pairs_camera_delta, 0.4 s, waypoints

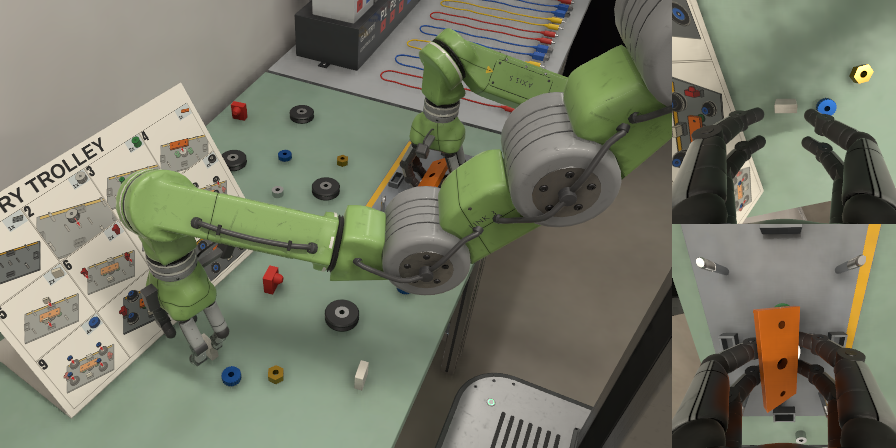R 177 -80 1166, -1 72 69, -91 -30 30, 22, tips 19 -19 146, 18 19 146, -18 19 146, -18 -19 146. L -203 158 883, 0 72 70, 70 50 -51, 44, tips 18 30 147, 18 -30 147, -18 -30 146, -18 30 146. Base. Camera 785, 0 -72 -69

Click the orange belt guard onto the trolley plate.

R: position x=+0 y=+3 z=+4 rotation rx=+0.1 ry=+0.0 rz=+0.0 grip=-1 thumb thumb_x=+0 thumb_y=+1 thumb_z=+0 index index_x=+0 index_y=+0 index_z=+0 middle middle_x=+0 middle_y=+1 middle_z=+0 ring ring_x=+0 ring_y=+0 ring_z=+0 | L: position x=+0 y=+0 z=+0 grip=+1 thumb thumb_x=+0 thumb_y=-1 thumb_z=+0 index index_x=+0 index_y=+0 index_z=+0 middle middle_x=+0 middle_y=+0 middle_z=+0 ring ring_x=+0 ring_y=+0 ring_z=+0 | base forward=+0 left=+0 turn_left=+0.0
